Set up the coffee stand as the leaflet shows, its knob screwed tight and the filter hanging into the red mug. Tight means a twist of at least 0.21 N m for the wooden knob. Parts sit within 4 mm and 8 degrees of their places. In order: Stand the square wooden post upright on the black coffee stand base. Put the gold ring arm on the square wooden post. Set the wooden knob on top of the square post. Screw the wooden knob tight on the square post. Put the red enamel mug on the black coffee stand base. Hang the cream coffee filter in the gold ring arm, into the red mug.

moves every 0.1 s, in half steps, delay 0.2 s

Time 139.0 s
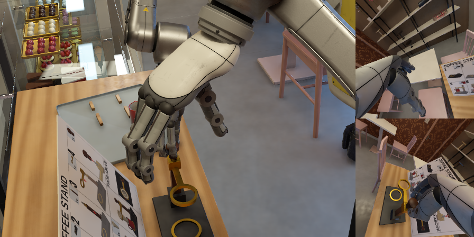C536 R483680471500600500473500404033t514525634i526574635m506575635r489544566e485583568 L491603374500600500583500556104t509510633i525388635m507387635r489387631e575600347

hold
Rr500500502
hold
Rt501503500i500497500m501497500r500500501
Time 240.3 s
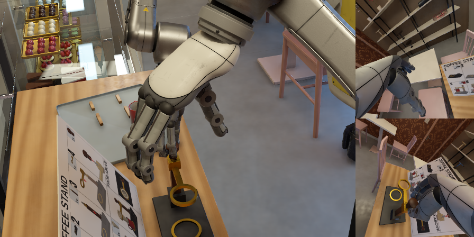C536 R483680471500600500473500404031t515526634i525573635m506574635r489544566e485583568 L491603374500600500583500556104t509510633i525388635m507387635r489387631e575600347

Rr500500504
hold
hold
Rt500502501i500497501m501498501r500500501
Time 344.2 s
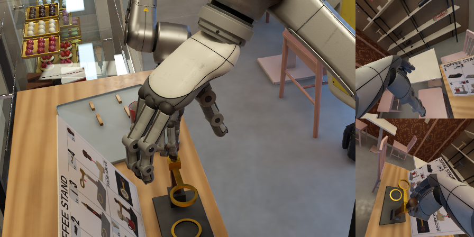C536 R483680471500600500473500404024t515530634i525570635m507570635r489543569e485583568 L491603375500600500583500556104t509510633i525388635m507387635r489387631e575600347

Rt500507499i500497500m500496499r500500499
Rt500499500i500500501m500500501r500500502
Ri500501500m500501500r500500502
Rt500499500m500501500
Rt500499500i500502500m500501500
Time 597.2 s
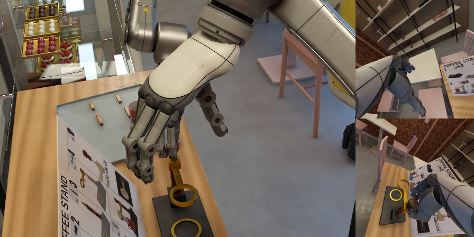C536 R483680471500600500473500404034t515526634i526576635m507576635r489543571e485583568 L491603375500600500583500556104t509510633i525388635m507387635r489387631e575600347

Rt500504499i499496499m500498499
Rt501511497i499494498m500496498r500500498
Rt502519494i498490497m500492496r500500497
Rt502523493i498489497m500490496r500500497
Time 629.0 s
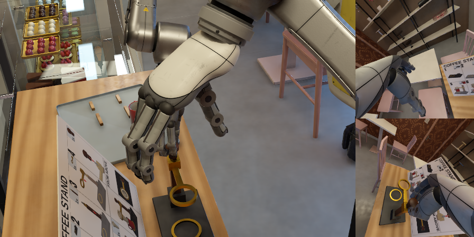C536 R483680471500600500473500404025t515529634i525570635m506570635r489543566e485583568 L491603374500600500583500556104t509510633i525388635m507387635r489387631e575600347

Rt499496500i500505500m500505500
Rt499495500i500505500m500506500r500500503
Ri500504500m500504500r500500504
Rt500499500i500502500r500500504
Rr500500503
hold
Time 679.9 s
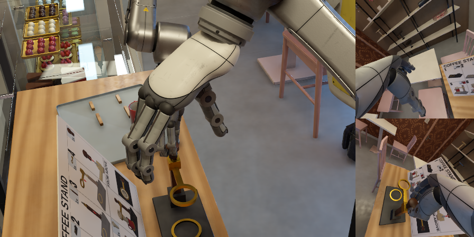C536 R483680471500600500473500404026t515529634i526570635m507571635r489543571e485583568 L491603374500600500583500556104t509510633i525388635m507387635r489387631e575600347

Rt500505499i500498500m500497499r500500499
Rt500499500i501500500m501500500r500500502
Rt500499500i500501500m500501500
Rt500499500
Rt500499500i500502500m500502500
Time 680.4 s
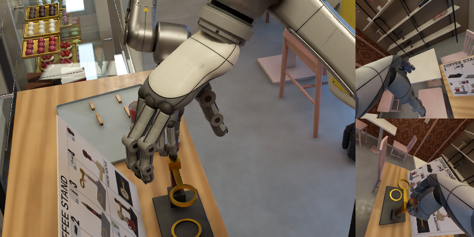C536 R483680471500600500473500404025t515530634i526570635m507570635r489543569e485583568 L491603374500600500583500556104t509510633i525388635m507387635r489387631e575600347

Rt500499500i500502500m500502500
Rt499496500i500504500m500504500
Ri500502500
Ri500502500m500503500
Rt500499500i500501500r500500501
Ri500502500
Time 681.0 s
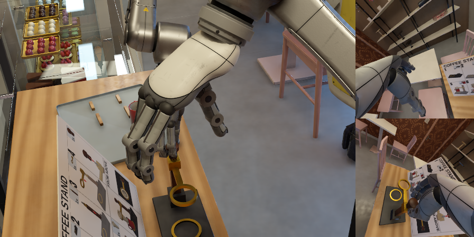C536 R483680471500600500473500404034t514525634i525574635m507575635r489543570e485583568 L491603374500600500583500556104t509510633i525388635m507387635r489387631e575600347

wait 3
Rt501503500i500498500m500497500
Rt501505500i500497500m500495500
hold
Rt501504500i500497500m500495500
Rt500499500i500497500
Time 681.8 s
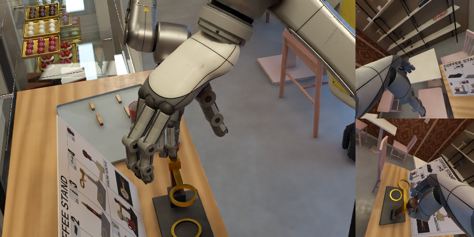C536 R483680471500600500473500404029t515528634i525574635m507573635r489543571e485583568 L491603374500600500583500556104t509510633i525388635m507387635r489387631e575600347

Ri500497501
Ri500497501m500501500
Rt500504499i500501500m500498499
Rt501511498i500498499m500495498r500501498
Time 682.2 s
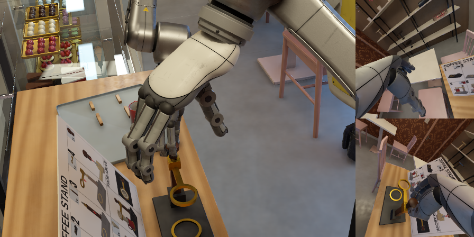C536 R483680471500600500473500404027t515528634i525571635m507570635r489543571e485583568 L491603374500600500583500556104t509510633i525388635m507387635r489387631e575600347

Rt501513497i500497498m500493498r500500497
Rt501511498r500500497
Rt500505499i500499500m500497499r500500499
Rt500499500i500501501m500501500r500500502
Rt500499500
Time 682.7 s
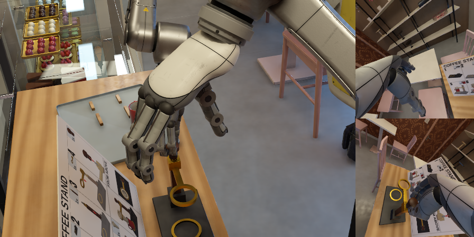C536 R483680471500600500473500404024t515530634i526570635m507570635r489543568e485583568 L491603375500600500583500556104t509510633i525388635m507387635r489387631e575600347

Rt500498500i500502500m500501500
Rm500501500
Rt500498500i500502500m500502500
Rt500497500i500503500m500503500
hold
Ri500503500m500504500r500500501
hold
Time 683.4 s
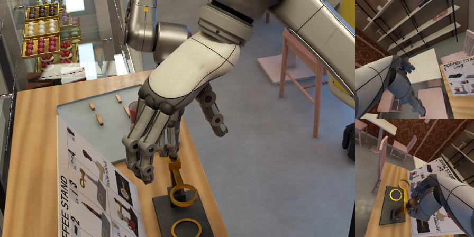C536 R483680471500600500473500404031t515526634i526574635m507573635r489543570e485583568 L491603374500600500583500556104t509510633i525388635m507387635r489387631e575600347

hold
Ri500501500
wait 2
Rt500503500i500496500m500496500
Rt501504500i500495500m500495500
Ri500495500m500495500
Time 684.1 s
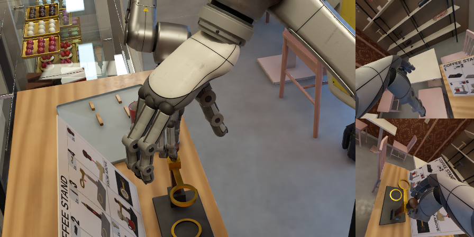C536 R483680471500600500473500404035t514525634i526576635m507577635r489543571e485583568 L491603374500600500583500556104t509510633i525388635m507387635r489387631e575600347

Rt501503500i500495500m500495500
Rt500503500
Rt500503499i499499499m500498499
Rt501512497i499495498m499495497r500500498
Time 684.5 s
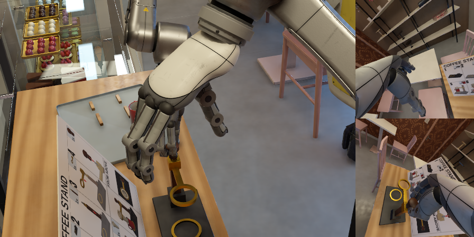C536 R483680471500600500473500404026t515529634i526570635m507571636r489543571e485583568 L491603375500600500583500556104t509510633i525388635m507387635r489387631e575600347

Rt502521494i498491497m499491496r500500497
Rt502522493i499490497m499490496r500500497
Rt502522493i499489497m500489496r500500497
Rt501515496i499493498m500493498r500500497
Rt500514496r500500497
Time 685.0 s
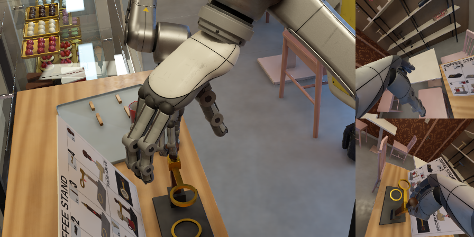C536 R483680471500600500473500404022t515531633i526569635m506569635r489543568e485583568 L491603375500600500583500556104t509510633i525388635m507387635r489387631e575600347

Rt500514496r500501497
Rt500507498i500497499m500496499r500500499
Rt500501500i501500500m500500499r500500502
Rt500499500m500501500
Ri500501500
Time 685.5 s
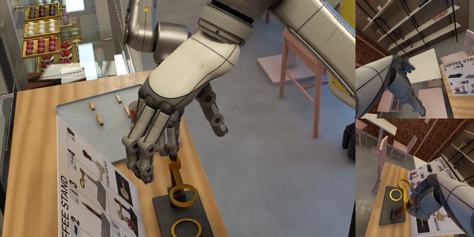C536 R483680471500600500473500404023t515530634i526569635m507569635r489544564e485583568 L491603374500600500583500556104t509510633i525388635m507387635r489387631e575600347

Rm500501500
Rt500499500i499502500m500501500
Rt499496500i500504500m500505500
Ri500504500m500504500
Rm500504500r500500501
Rt500499500i500502500r500500503
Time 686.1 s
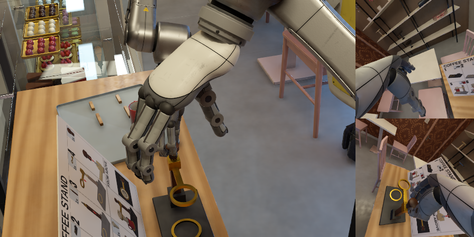C536 R483680471500600500473500404030t515527634i526573635m507573635r489544566e485583568 L491603374500600500583500556104t509510633i525388635m507387635r489387631e575600347

Ri500502500r500500503
Rm500501500r500500503
Rr500500502
hold
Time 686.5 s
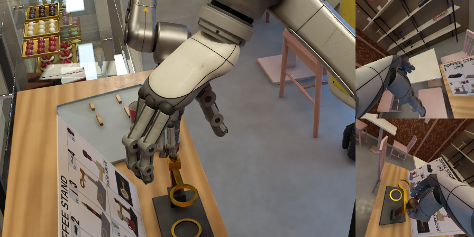C536 R483680471500600500473500404035t514525634i526576635m507576635r489544570e485583568 L491603374500600500583500556104t509510633i525388635m507387635r489387631e575600347

Rt500503500i500498500m500497500r500500501
Rt501504500i500497500m500496500
Rt501504500m500496500
Rt501503500i500497500m500496500
Rt500503500i500497500m500496500
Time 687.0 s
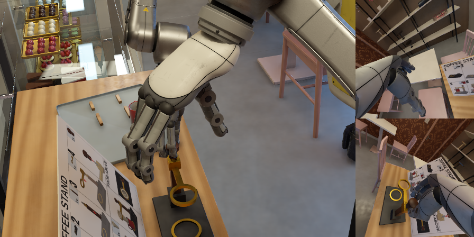C536 R483680471500600500473500404029t515528634i526573635m507573635r489544571e485583568 L491603374500600500583500556104t509510633i525388635m507387635r489387631e575600347

Rt500498500i500497500
Rt500499500i500499500m501500500
Rt501508499i499499500m500497499r500500499
Rt501514497i499496499m500494498r500500497
Rt501511497i499498499m499495498
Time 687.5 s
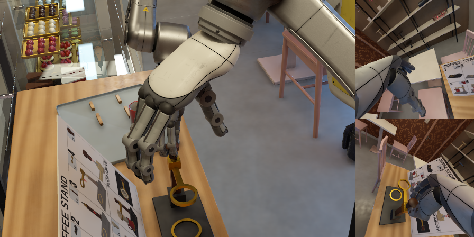C536 R483680471500600500473500404027t515528634i526570635m507570635r489544571e485583568 L491603375500600500583500556104t509510633i525388635m507387635r489387631e575600347

Rt501511497i499496499m500493498r500500497
Rt501513497i499495499r500500497
Rt501515496i499493499m500491497r500500497
Rt501516496r500500497
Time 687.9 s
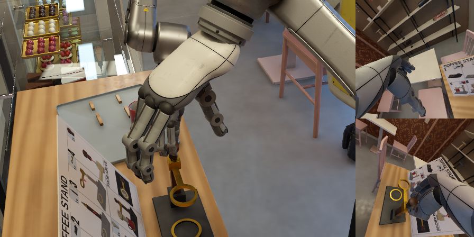C536 R483680471500600500473500404023t515531634i525570635m507570635r489544568e485583568 L491603375500600500583500556104t509510633i525388635m507387635r489387631e575600347

Rt501517495r500501497
Rt500509498i500497499m500496498r500500499
Rt500500499i500501500m500501500r500500502
Rt500499500
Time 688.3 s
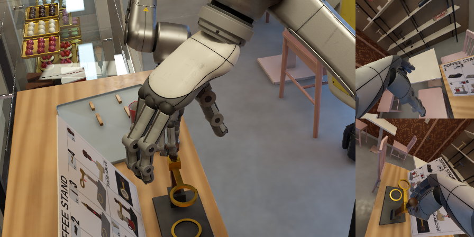C536 R483680471500600500473500404022t515531634i525569635m507569635r489544564e485583568 L491603375500600500583500556104t509510633i525388635m507387635r489387631e575600347

Ri500501500m500501500
Rt500499500i500501500m500501500
Ri500502500m500501500
Rt499496500i500504500m500505500
Rm500504500
Rt500498500m500504500r500500501
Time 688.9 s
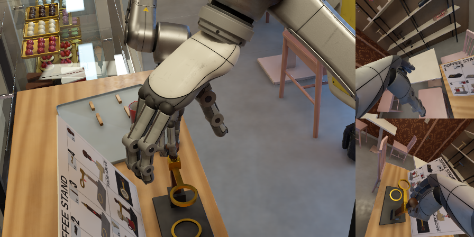C536 R483680471500600500473500404027t515528634i525571635m507571635r489544566e485583568 L491603374500600500583500556104t509510633i525388635m507387635r489387631e575600347

Rt500499500i500502500m500502500r500499503
Rr500499504
hold
Ri500501500r500500502
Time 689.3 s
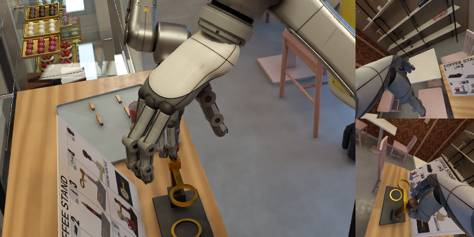C536 R483680471500600500473500404034t514525634i525575635m507576635r489544567e485583568 L491603374500600500583500556104t509510633i525388635m507387635r489387631e575600347

hold
Rt500503500i500497500m500496500
Rt501504500i500496500m500495500
Ri500496500m500495500
Rt501503500i500496500m500495500
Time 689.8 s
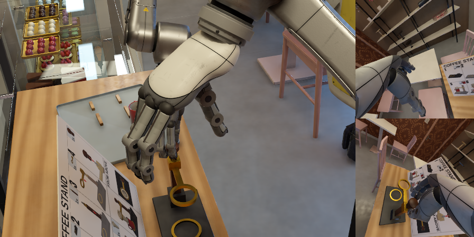C536 R483680471500600500473500404033t515526634i525575635m507575635r489543571e485583568 L491603374500600500583500556104t509510633i525388635m507387635r489387631e575600347

Rt500503500i500496500
Rt500499500i500501500m500499500
Rt500506498i500499499m500497498r500501499
Rt501513497i499496499m499494498r500500497
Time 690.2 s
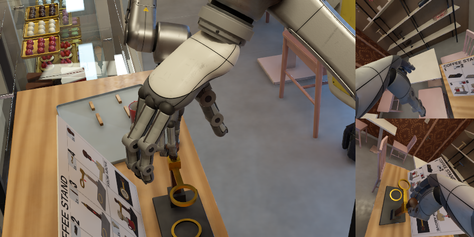C536 R483680471500600500473500404026t515528634i525571635m507570636r489543571e485583568 L491603374500600500583500556104t509510633i525388635m507387635r489387631e575600347

Rt501513497m499494498
Rt501512497i499495499m500494498r500500497
Rt501514496i499494498m500493497r500500497
Rt500514496r500500497
Rt501515496i500493498m500491497r500500497
